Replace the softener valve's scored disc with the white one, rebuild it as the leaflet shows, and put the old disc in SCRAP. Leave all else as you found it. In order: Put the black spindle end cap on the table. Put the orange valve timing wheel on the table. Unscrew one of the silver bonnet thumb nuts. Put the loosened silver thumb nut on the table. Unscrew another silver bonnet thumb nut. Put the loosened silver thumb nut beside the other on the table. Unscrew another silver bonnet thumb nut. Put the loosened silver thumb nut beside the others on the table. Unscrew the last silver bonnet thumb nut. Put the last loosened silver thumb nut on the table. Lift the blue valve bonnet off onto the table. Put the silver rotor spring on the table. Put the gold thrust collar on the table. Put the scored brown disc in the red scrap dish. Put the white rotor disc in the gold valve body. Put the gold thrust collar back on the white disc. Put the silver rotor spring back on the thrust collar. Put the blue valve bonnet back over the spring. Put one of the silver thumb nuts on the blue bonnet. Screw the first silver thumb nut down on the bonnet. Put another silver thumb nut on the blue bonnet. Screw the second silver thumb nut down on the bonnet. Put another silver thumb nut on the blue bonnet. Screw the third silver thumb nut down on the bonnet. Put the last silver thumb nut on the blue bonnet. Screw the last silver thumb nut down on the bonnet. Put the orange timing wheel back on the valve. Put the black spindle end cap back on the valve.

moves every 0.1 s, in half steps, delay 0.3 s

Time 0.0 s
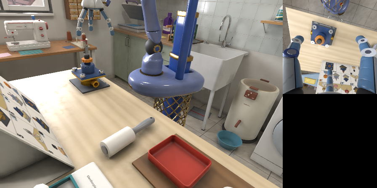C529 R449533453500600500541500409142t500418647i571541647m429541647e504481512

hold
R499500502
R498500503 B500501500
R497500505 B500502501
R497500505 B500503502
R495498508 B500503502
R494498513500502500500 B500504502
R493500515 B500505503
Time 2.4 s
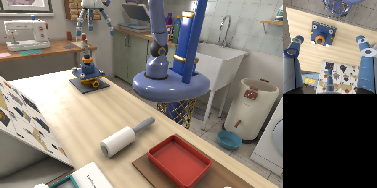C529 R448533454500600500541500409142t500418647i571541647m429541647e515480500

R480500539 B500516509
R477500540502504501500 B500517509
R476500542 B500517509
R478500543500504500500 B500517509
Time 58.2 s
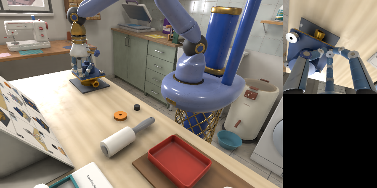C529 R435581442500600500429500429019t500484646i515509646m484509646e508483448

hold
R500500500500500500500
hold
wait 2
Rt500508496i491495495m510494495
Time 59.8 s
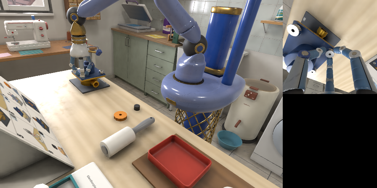C529 R434581442500600500433500426029t500478647i519511646m480511646e508483448

R500498500500558500500i501501501
R500500500500592500500
R499500497500606500500
R498500499500592500500
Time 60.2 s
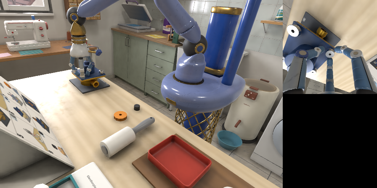C529 R434581442500600500425500434033t500475647i521512646m479512647e508483447

R500500500500550500500
R502500501500516500500
hold
hold
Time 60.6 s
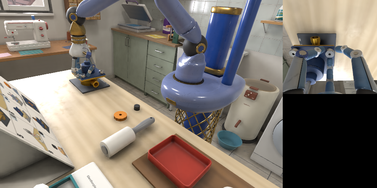C529 R434581442501600500400501495033t500475647i522512647m479512647e508484443

Rt500505500i495497500m504498500
hold
Rt500505500i495497500m504498500
Rt500505500i494497499m504498500
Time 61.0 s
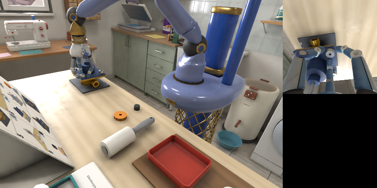C529 R434581442501600500400501498032t500476647i521512647m479512647e508484443

Rt500505500i495497499m504498500
R500500500t500505500i499499499m502499500
Rt500504498i494496497m506497497
Rt500508495i487493493m512493493
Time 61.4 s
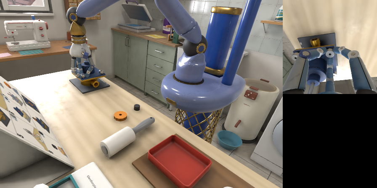C529 R434581442501600500400501498021t500483648i517509647m483510647e508484443

Rt500509495i486492493
hold
R500498500500482500500i487494494
R500498500500442500500
R500496500500408500500
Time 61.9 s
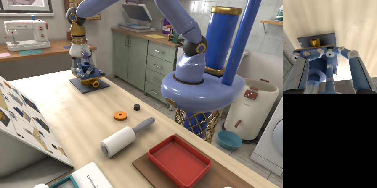C529 R434581442501600500400501498019t500483646i516508647m484509646e508484443

R499496502500394500500t500510495i487492493m514495493
R499496502500408500500t500511495i486491492m516494492
R500496500500450500500t500512494i484490491m517493491
hold
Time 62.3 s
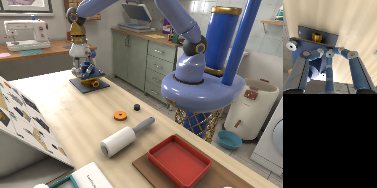C529 R434581442501600501418501443019t500483646i515509647m483508646e508483447

hold
Rm517493491
hold
hold
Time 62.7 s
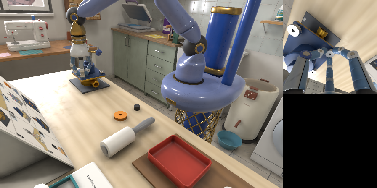C529 R434581442500600501432501427019t500483646i515509647m484508646e508483448

Rt500508496i490494495m511496495
Rt500501499i498499499m502499499
Rt500499500i501500500m499500500
Rt500499500i501501500m499501500
Rt500499500i501501500m499501500
Rt500498500i502501500m498502500
Rt500495500i504503500m496503500
Rm497503500
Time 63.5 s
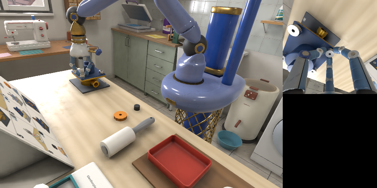C529 R434581442500600501432501427024t500481647i517510647m482509646e508483448

hold
Rm500501500
R500500500500516500500
R500500500500556500500
R500502500500592500500
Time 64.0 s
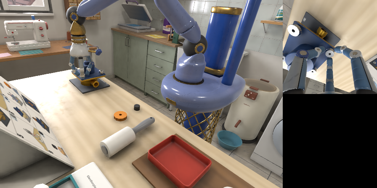C529 R434581442500600501432501427032t500476647i521512647m479512646e508483448

R501502498500606500500
R500502500500590500500
R500500500500550500500
hold
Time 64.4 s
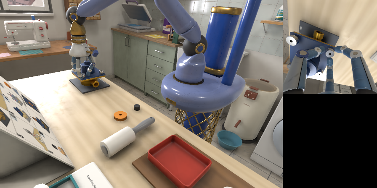C529 R434581442501600500406501466032t500476647i521512647m479512646e508484444

hold
Rt500502500i498498500m501499500
Rt500505500i495497500m504498500
Rt500505500
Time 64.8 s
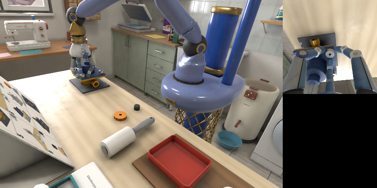C529 R434581442501600500400501498032t500476647i521512647m479512646e508484443

Rt500505500i495497499m504498500
Rt500505500i495497499m504497500
Rt500503500i499499499m504497500
Rt500502499i497498499m502499499
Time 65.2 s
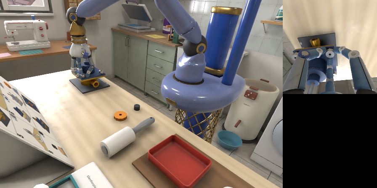C529 R434581442501600500400501497023t500481647i517510647m482510647e508484443

Rt500507496i490494495m508495495
Rt500510495i486492493m512493493
Rm511494494
R500500500500498500500
R500498500500464500500
R500496500500422500500
R500496500500398500500m512495494
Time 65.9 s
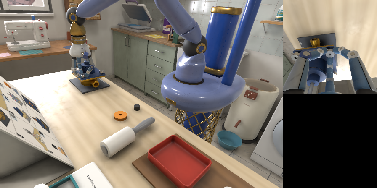C529 R434581442501600500400501496019t500483646i515509647m484509646e508484443

R500496500500396500500t500511495i486491492m514494493
R500496500500428500500t500512494i485490491m516493492
Rt500513494i484489491m517493492
R500496500499494502500
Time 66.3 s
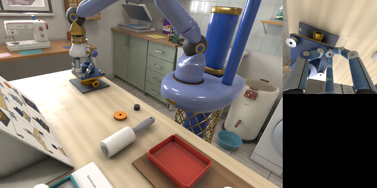C529 R434581442501600501423501436019t500483646i515509647m483508646e508483447

hold
hold
R500500500
hold
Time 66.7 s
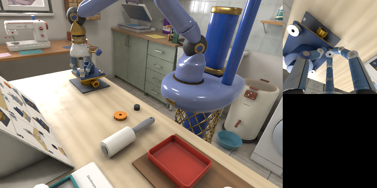C529 R434581442500600500433500426019t500483646i515508647m484508646e508483448

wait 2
Rt500509496i488493494m512496494
Rt500503499i496498499m504499499
Rt500499500i501500500m499500500
Rt500499500i501500500m499501500
Rt500498499i502500499m499501499
Rt500498499i502501499m498501499
Rt500495500i505503500m496503500
Ri504503500
Rm498502500
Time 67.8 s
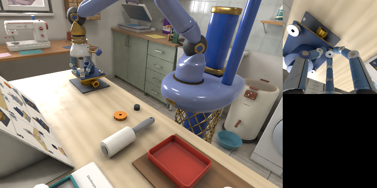C529 R434581442500600500433500426024t500480646i517509647m482510646e508483448

Rm500501500
R500498500500510500500
R500498500500550500500
R500498500500588500500
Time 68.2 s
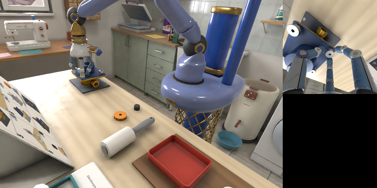C529 R434581442500600500433500426032t500476647i521512647m479512646e508483448

R500500500498604499500
R500502500498598499500
R500502500500560500500
hold
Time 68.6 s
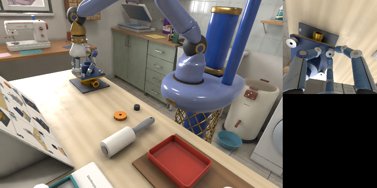C529 R434581442500600500404500471033t500476647i521512647m479512646e508483445

hold
Rt500501500i499500500
Rt500505500i495497500m503498500
hold
